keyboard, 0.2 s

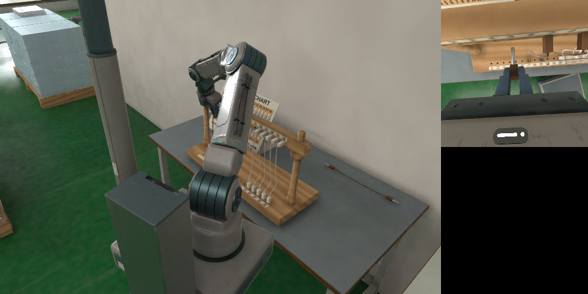R -20 642 1234, 26 94 22, 64 0 -77, 13. Base. Camera 977, 0 55 83, 100 0 0

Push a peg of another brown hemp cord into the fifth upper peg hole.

> d2 w2 x13
